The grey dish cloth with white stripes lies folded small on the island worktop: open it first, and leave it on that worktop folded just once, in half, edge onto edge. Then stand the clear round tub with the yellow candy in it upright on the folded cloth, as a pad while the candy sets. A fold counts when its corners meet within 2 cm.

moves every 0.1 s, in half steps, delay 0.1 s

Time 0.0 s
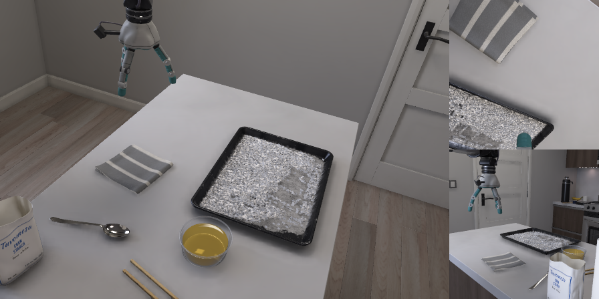C536 R455611480500600499536500593142t500418647i571541647m429541647e431550477

hold
R497500497500504500500t500504500i497498500m503498500
R492500492500512500500t500507500i494497500m506497500
R486500486500522500500t500510500i491495500m509495500
R481500479500532500500t500510500i491495500m509495500
R478500476500538500500t500509500i491495500m509495500
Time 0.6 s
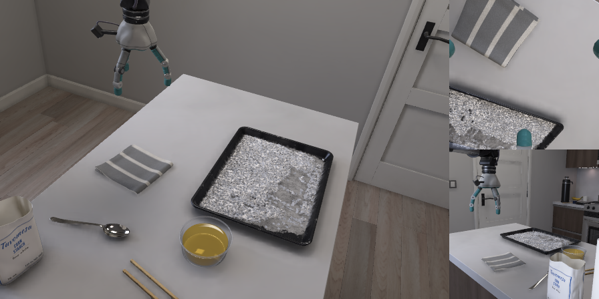C536 R453611478500600499546500589130t500427647i563537647m437537647e429550476

R476500475500538500500t500507500i491495500m509495500
R478500476500538500500t500505500i491495500m509495500
R478500476500538500500t500505500i491495500m509495500
R477500477500538500500t500506500i491494500m509494500
R475500477502538501500t500507500i491494500m509494500
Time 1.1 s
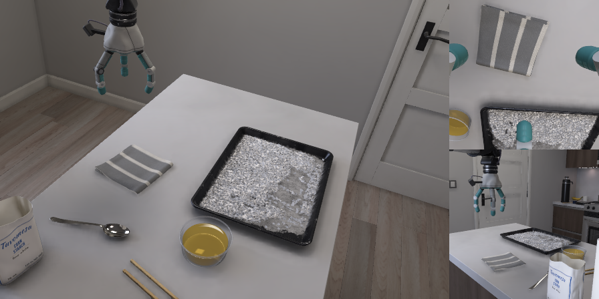C536 R447611472500600500574500567103t500437647i550529647m450529647e423550471

R479500478502532501500t500508500i490494500m510494500
R485500483500526500500t500508500i490495500m510495500
R491500490500516500500t500508500i490494500m510494500
Rt500508500i490494500m510494500
Rt500508500i490494500m510494500
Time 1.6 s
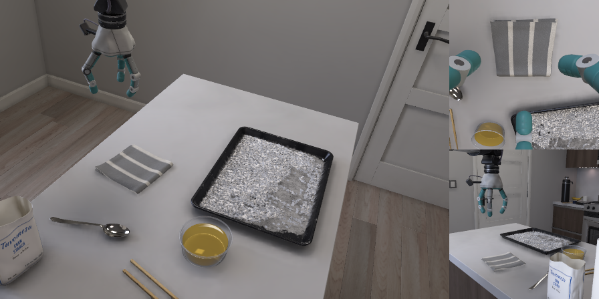C536 R443611468500600501588500548073t500449647i536521647m464521647e418550466

Rt500509500i489494500m511494500
Rt500510500i489494500m511494500
R500502500t500511500i489494500m511494500
R500508500t500512499i495497499m505497499e501510503
R500520500t500512499i495497499m505497499e501520503
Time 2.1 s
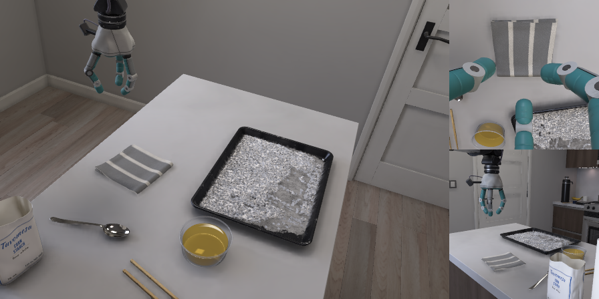C536 R443611467500600501587500549041t500464647i521512647m479512647e418550466

R500534500t500512500e501534503
R500546500t500504500e501542503
R500556500t500507497i488493495m512493495e501546503
R500560500t500501500i500500501m500500501e501546503
R500558500t500501500i499500500m501500500e501546503
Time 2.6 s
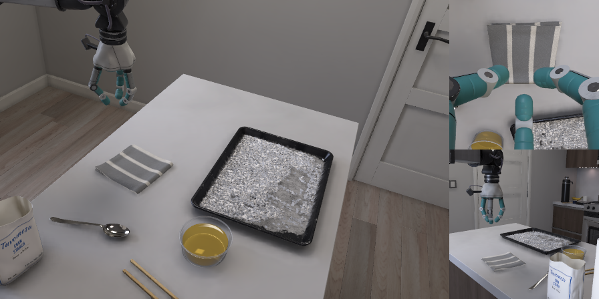C536 R443621468500600500587500549020t500477645i514508645m486508645e418559466

R500558500t500508498i493496496m507496496e501546503
R500558500t500517493i481489488m519489488e502546501
R500560500t500499501i504502502m496502502e502546501
R500558500t500495502i508504504m492504504e502546501
R500560500t500492505i511508506m489508506e502546501
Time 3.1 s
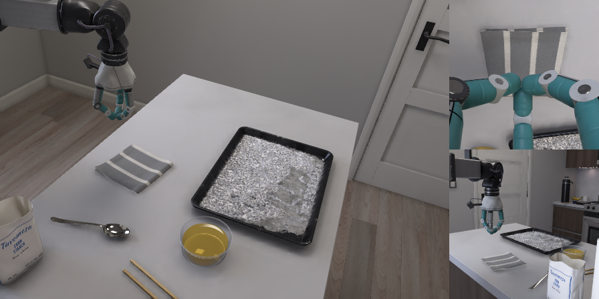C536 R443634468500600500587500549007t500485644i509504643m491504643e418571466

R500560500e502546501
R500558500e502546501
R500558500e502546501
R500558500e502546501
R500556500e502546501
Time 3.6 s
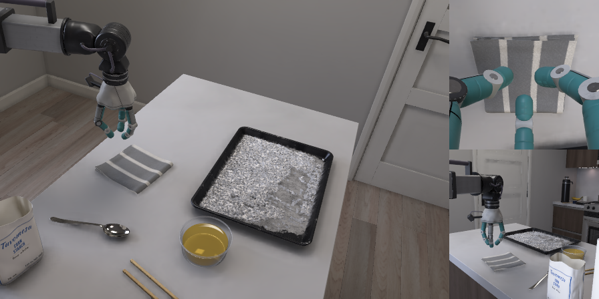C536 R443646468500600500587500549024t500480647i517510647m483510647e418584466

R500546500e502546501
R501534498e502534501
hold
hold
hold
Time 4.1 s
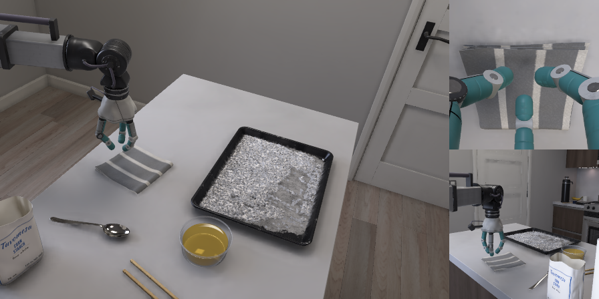C536 R443655467500600500587500549024t500480647i517510647m483510647e418593466

hold
hold
R498504499
R500516500e499516502
R500532500e501532503
R500546500e501542503
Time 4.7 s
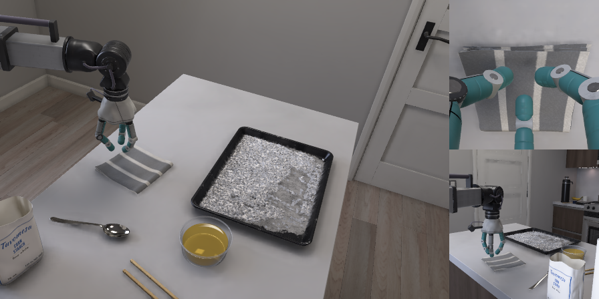C536 R443656467500600500587500549024t500480647i517510647m483510647e418594466

R500548500e501546503
R500542500e501542503
R500526500e501526503
hold
R502502501500500500500t500498501m499500500
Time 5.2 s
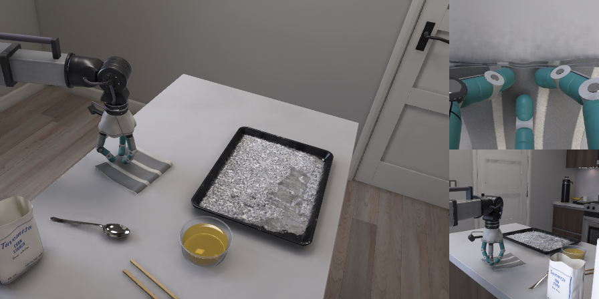C536 R443666467500600500587500549022t500482646i516511646m483510646e418604466

Rt500497501i502500501
Rt500496501
Ri503500501
R503502499500496500500m498500501
R500502494500488500500t500496502
R501502487500480500500i504500502
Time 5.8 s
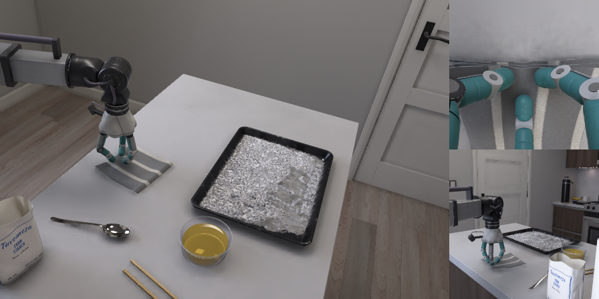C536 R443666467500600500586500551023t500481645i517510646m483510646e419604466

R499502480500470500500t500495503
R501502477498464499500
R503502473499462497500
R503502471501462498500t500494503i503500502m497501501
R505502472500460500500
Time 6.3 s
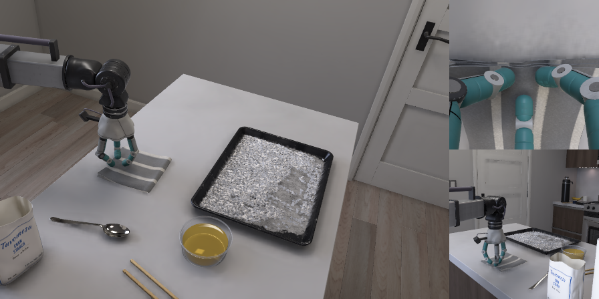C536 R443666463500600500568500573023t500482646i518510646m483510646e418604463

R507502473498460499500t500493503
R507502473498462499500t500492503
R508502471498462499500
R510502472499460497500t500491503m497501501
R511502472501460498500
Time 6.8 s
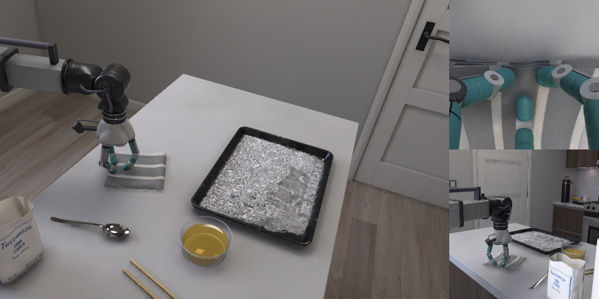C536 R444666457499600500539500592024t500481646i518511646m482510646e420604458

R514502471500462500500t500491503
R516502472498462499500
R517502475499462497500t500491504i504499502m498500502
R517502475501460498500
R520502473501460498500
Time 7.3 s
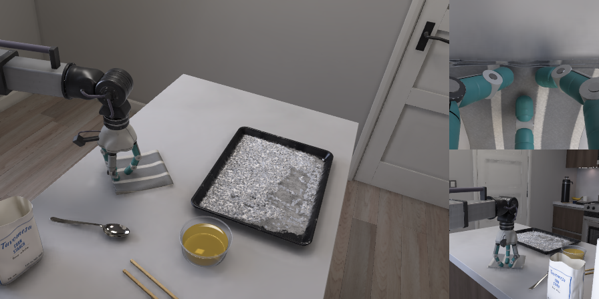C536 R446666451500600500506500600024t500480646i517510646m482510647e422604453

R521502474501462498500t500491503
R523502477501462498500t500490503i504500502
R523504477500460500500m496501501
R524502478500460500500
R526502478501462498500
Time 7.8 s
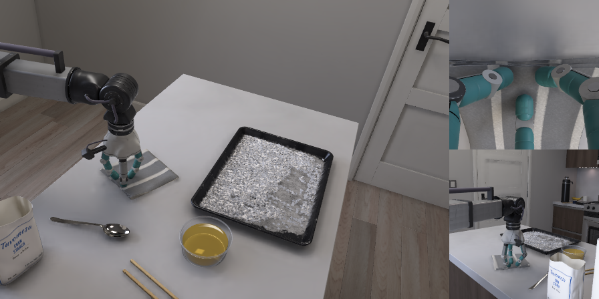C536 R450666446499600500471500596024t500480646i518510647m483510647e426604448

R526502478501462498500
R525502480501462498500
R527504483500460500500
R527504483500460500500t500491504i505501502
R528502484501462498500
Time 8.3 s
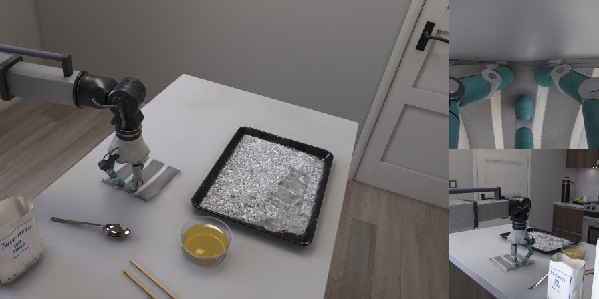C536 R455666442499600500440500580025t500479646i517510646m482510647e431604444

R528502485501466498500
R524504490501472498500
R518504494500482500500
R512502496502492501500
Ri506500502
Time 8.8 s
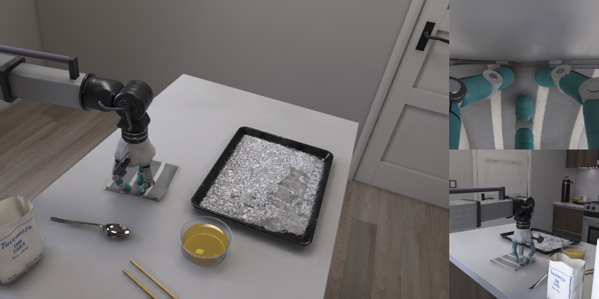C536 R459666439500600499423501564024t500480647i517510646m482511647e435605442

Rt500490503
Rm497500500
Rt500502501i498499501m503498500
Rt500504500i496498500m505497500
R504504500t500505500i496498500
Rt500505500i496497500m505497500
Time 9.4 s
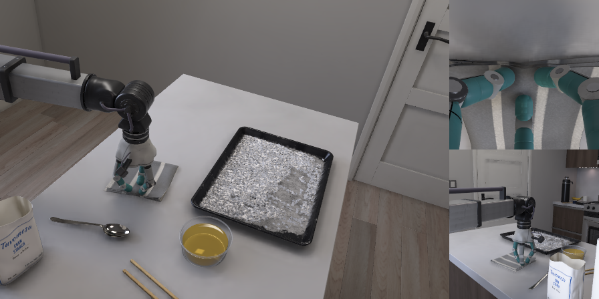C536 R460666439500600499423500564021t500482646i516509646m483509647e436604442

R502502501t500499501i501500501m505497500
hold
Rt500503499i495497498m506497497
Rt500513494i483490490m517491489
Rt500522487i473485480m527485478
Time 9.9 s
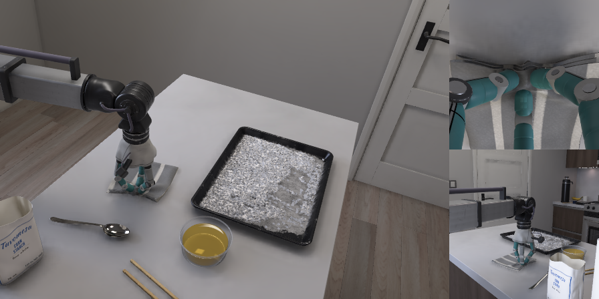C536 R460666439500600500423500564012t500486646i514507646m489506646e436605442

Rt500521487i474485479m526485478
hold
Ri476486481
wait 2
R499498502485500500500
R500496504470500500500
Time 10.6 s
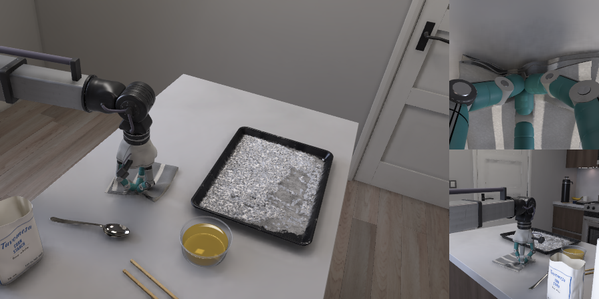C536 R460666439500600500423500564001t500492643i508504643m493504643e436605442

R500490506465500501500
R500486504465500501500
R501482503463500500500
R501478507463500500500
R501474509465500501500
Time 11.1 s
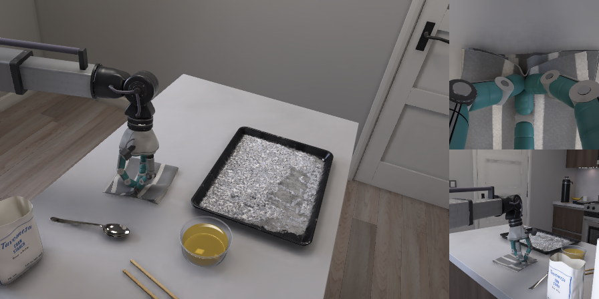C536 R460663439500596471423519561000t500492643i508504643m493504643e436604458

R501472509467500501500
R501480507478500502500
hold
hold
hold
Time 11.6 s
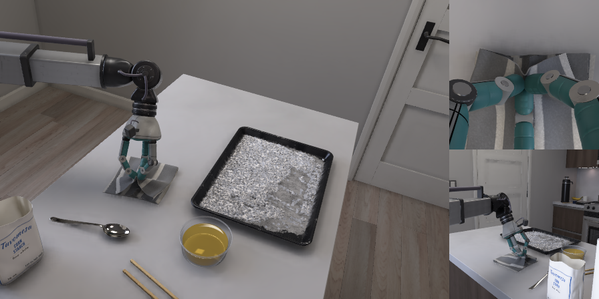C536 R461658441499586450423531555000t500492643i507504643m493504643e437604470

R500502500503500499500
R499514493515500500500
R496524483528500501500
R498528480535500499500
R498524484536500497500
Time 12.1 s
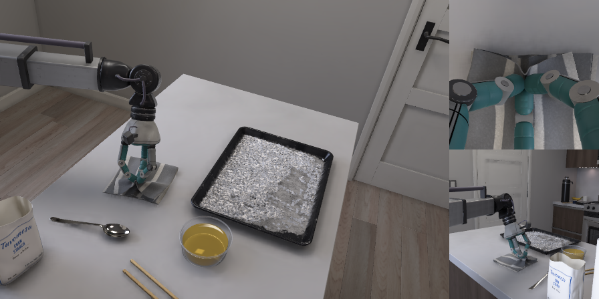C536 R460660439499591459423525558000t500492643i507504643m493504643e436604464

R498520488536500497500
R498516488537500500500
R499510487537500500500
R498506488533500499500
R499502493520500498500m524486480
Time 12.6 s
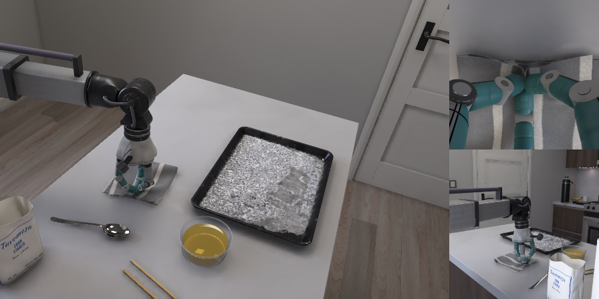C536 R460666437500600490423506564000t500492643i508504643m494504643e436604445

hold
R500500500502500501500
hold
hold
Rt500518488
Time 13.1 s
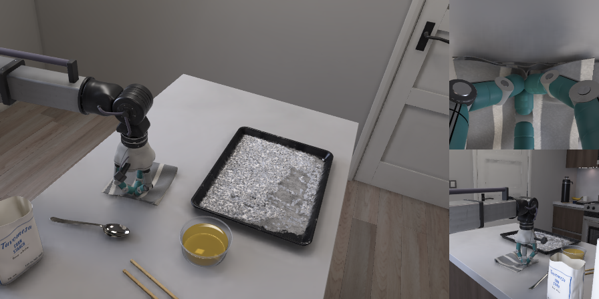C536 R460666436500600500423500564000t500492643i508504643m494504643e435604439

Rt500509494i486492489m514492489
Rt500490501i505503500m494503500
Rt500477503i519511503m480512503
Rt500475504i522513504m476514504
Rt500478503
Rt500484502i511507502
Rt500486502i508505502m493504501
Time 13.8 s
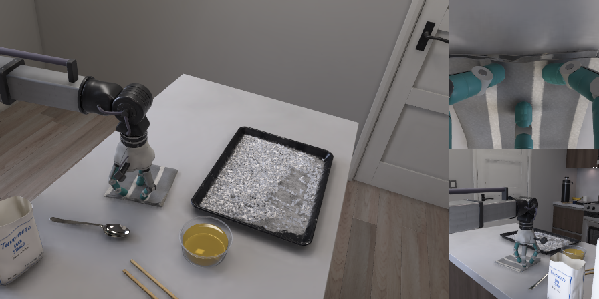C536 R460666436500600500423500564043t500470645i525514645m473515646e435604439

Ri508505502m495504501
Ri508506502m495504501
Rt500498501i500501501m502500500
Rt500504500i494497499m508496498
Rt500509498i489494496m513493496
Rt500509498i488494496m513493496
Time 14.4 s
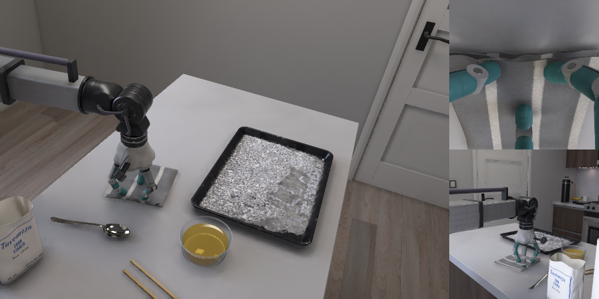C536 R460666436500600500423501564045t500467646i525514645m473516646e435604439

R500494500t500506499i493497498m507496498
R500480500t500502501i499500501m501499501e501480498
R500468500t500499501i502501502m497501502e500468500
R500464500t500494502i511506504m490506504e500464500
R500472500t500492502i513507503m489507503e500472500
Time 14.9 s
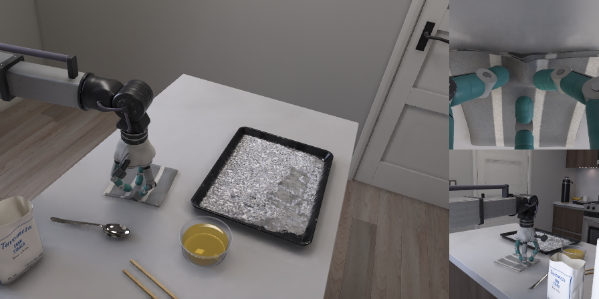C536 R460663436500600500423500564026t500475645i516510643m483510644e435601439

R500510500e500506500
Rm495503501e500522500
hold
hold
hold
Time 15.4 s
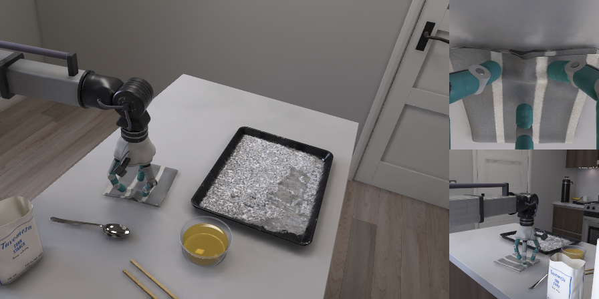C536 R460662436500600500423500564049t500467647i528516646m472516647e435600439

R500498500
R500490500e500490500
R500482500e500482500
R500482500e500482500
R500490500
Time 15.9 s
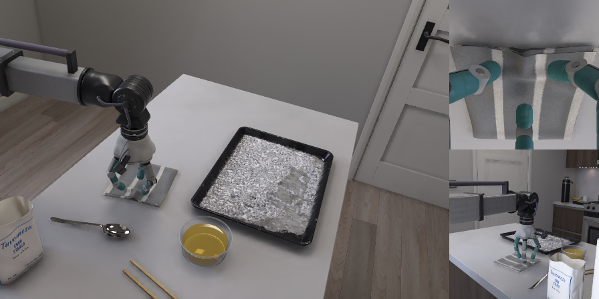C536 R460660436500600500423500564049t500467647i529516646m472517647e435599439

hold
hold
Rt500501500m501499500
Rt500505500i497498501m504497500
Rt500508500i494496501m507496500
Rt500505500i491495500m505497500
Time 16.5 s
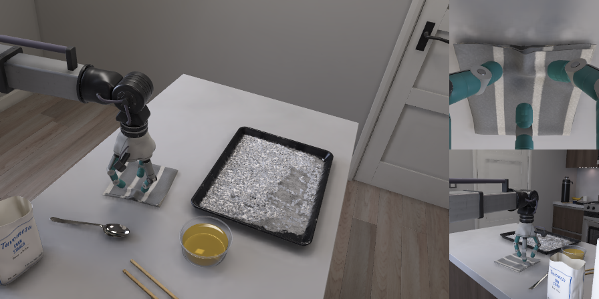C536 R460659436500600500423500564045t500470647i528516647m474515647e435597439

Rt500505500i495497500m505497500
Rt500505500i495497500m504497500
Rt500506498i494496497m507496497
Rt500501500i499500500m501499500
Rt500500501i499500500m501500500
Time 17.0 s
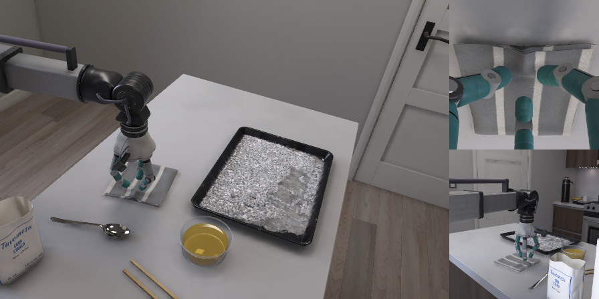C536 R460659436500600500423500564026t500479646i518510646m482510646e435597439

Rt500499501m499501501
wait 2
Rt500501500
Rt500504498i495497498m504497498
Rt500501500i499500500m500500501
Rt500502499i498499499m502499499
Rt500505498i494496497m506497497
Rt500499500i501500500m501500500
Rt500502500i497498499m504498499
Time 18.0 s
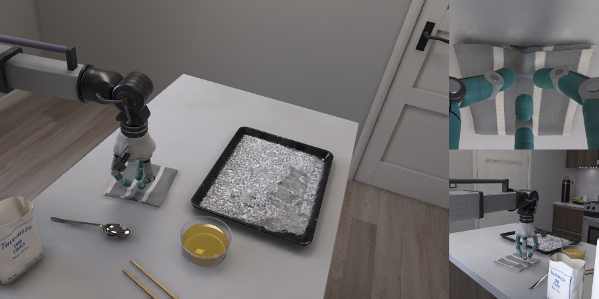C536 R460659436500600500423500564017t500483645i514508645m486508645e435597439

R500504500t500504499i494497498m506496498
R500514500t500498501i503502501m497501501e500514500
R500528500t500497501i504502502e500528500
R500536500e500536500
R500532500e500532500
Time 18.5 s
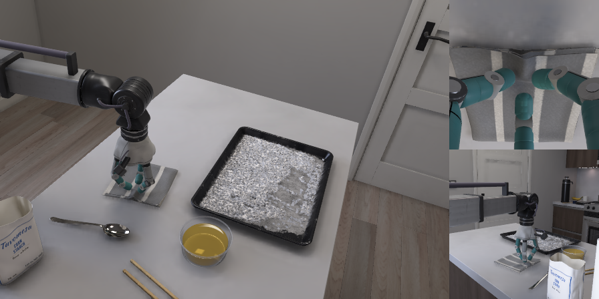C536 R460663436500600500423500564021t500481646i516509646m484509646e435600439

R500518500m499501501e500518500
hold
hold
Rt500503499i495498498m505498498
Rt500511495i486492492m515492492
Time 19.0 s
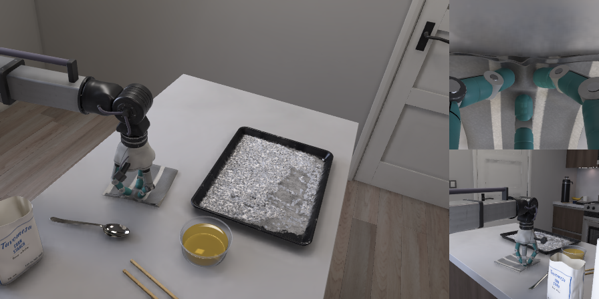C536 R460666436500600500423500564021t500481646i516509646m483509646e435604439

Rt500519490i476486484m525486484
Rt500521488i474485481m526485480
Rt500516491i479489485m521489484
hold
Ri479489485
Rt500516491i479488484m522488484
hold
Ri478488483m522488483
Rt500517490
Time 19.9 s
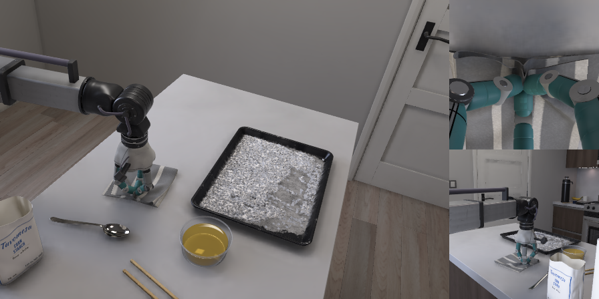C536 R460666436500600500423500564000t500491643i507503642m493504642e435604439

Rm523488482
Ri477488482
R500498500489500500500t500517489
R499496502476500501500i477487482m523487482
R500494504467500501500
R500490504464500503500
R500484504462500502500
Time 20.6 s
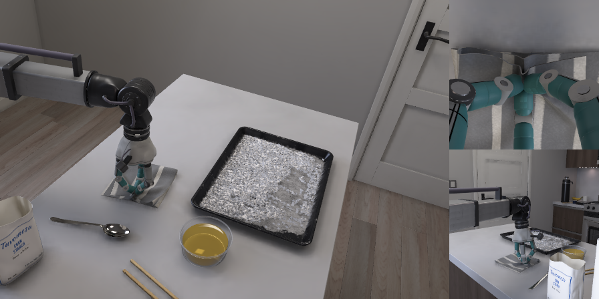C536 R460665436500598482423511563000t500491643i507503642m493503642e435604447

R500478506463500500500i476487481
R501474509465500501500t500518489
R502470512464500503500
R502476510473500502500
Rm524487481
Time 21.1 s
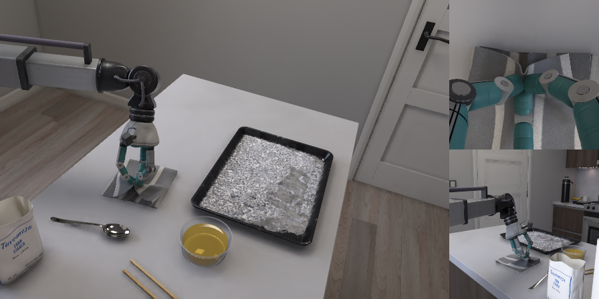C536 R460658437499588452423530556000t500492643i507503642m493503643e436604464

hold
hold
R500500500
hold
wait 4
R499514493515500500500
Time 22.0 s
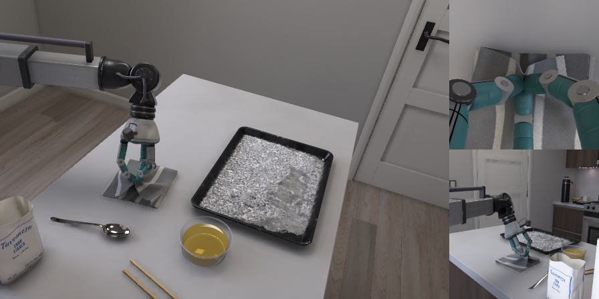C536 R460658437498587450423531556000t500492643i507503643m493503643e436604467

R498526488529500499500
R497528486536500497500
R498524488536500497500
R498520490538500498500
R499514491538500498500
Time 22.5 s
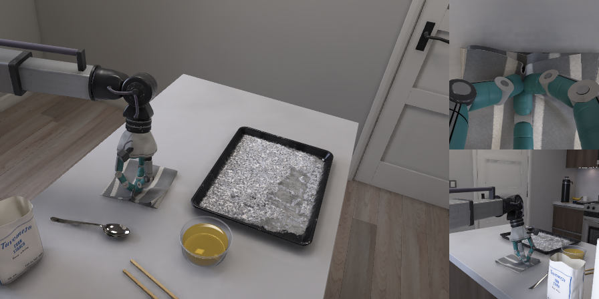C536 R460664436499597474423516562000t500492643i507503643m493503643e435604454

R500510494535500499500
R500506494533500499500
R500502496522500498500
hold
hold
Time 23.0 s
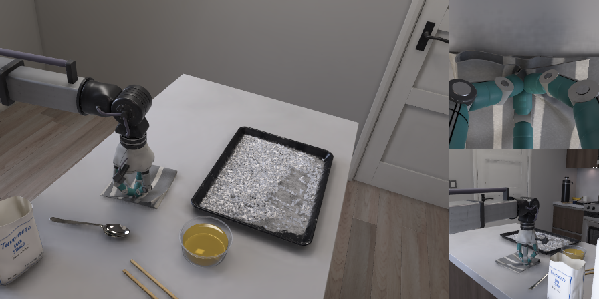C536 R460666435501600500423500564000t500492643i507503643m493503643e435604438

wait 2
Rt500513492i481490486m518491486
Rt500497499i498500497m502500497
Rt500481503i515510503m485510503
Rt500477504i520513504m480513504
Rt500479504i520513505m479514505
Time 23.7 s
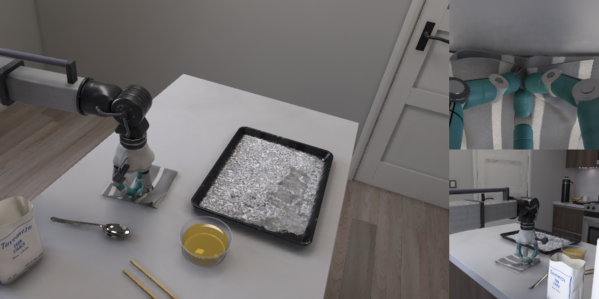C536 R460666435501600500423500564014t500482644i513507643m488506643e435604438

Rt500486502i512507502m489507502
Rt500489501i508505501m494504501
Rt500490502i508505502m496503501
Ri507505502
Rt500497501i502502501m500500501
Rt500503499i495498499m506497498
Rt500508498i490494497m511494496
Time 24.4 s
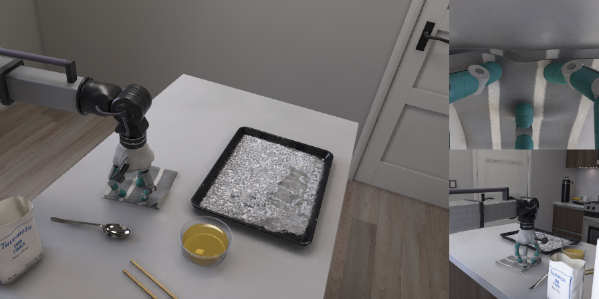C536 R459666435501600500423501564044t500468646i525514645m474515646e435604438

Rt500509498i488493496m512493495
Ri492495497m508495497
Rt500503500i498498500m502499500
Rt500500501i502501502m498501502
R500496500t500498502i504502503m496502503
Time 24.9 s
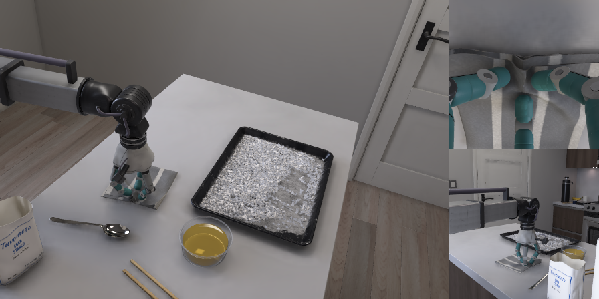C536 R460666435501600500423501564021t500477644i514508642m486508642e435604438

R500488500m496502503e502488501
R500478500i503502502e502478501
R500476500t500498501i506503502m494503502e502476501
R500484500t500495501i508505502m492505502e502486501
Rt500494501i508505501m492505501
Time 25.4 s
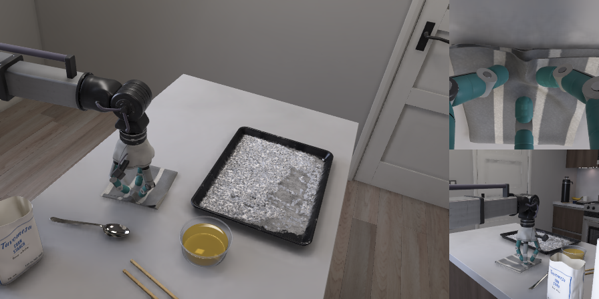C536 R460662435501600500423501564030t500475646i519511646m481511646e435601438

hold
hold
hold
Rt500502500i498499500m502499500
Rt500505500i495497500m505497500
Rt500505500i492495500m508495500
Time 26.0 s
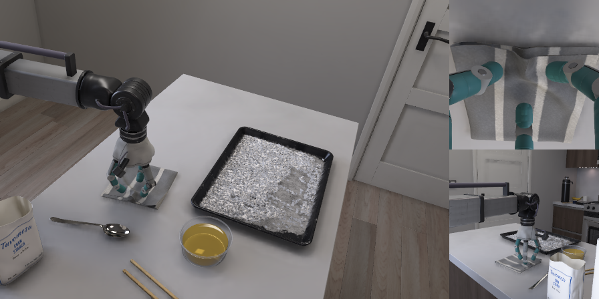C536 R460662435501600500423501564044t500470647i526515647m474515647e435600438

Rt500505500i496497500m504497500
Rt500505500i495497500m505497500
Rt500501499i498499499m502499499
Rt500507497i490495496m510495496
Rt500502500i499499500m501500500
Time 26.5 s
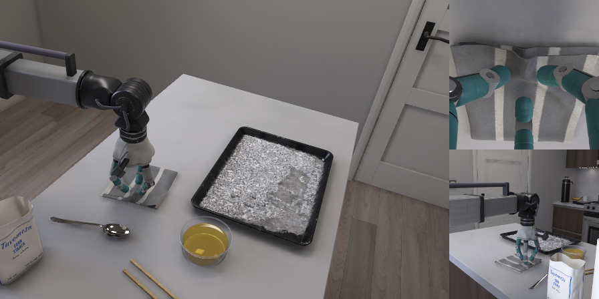C536 R460662435501600500423501564029t500477646i519511646m481511646e435600438

Rt500503500i496498499m504498499
Rt500508497i490494495m510494495
Rt500499501i502501501m498501501
Rt500498501
hold
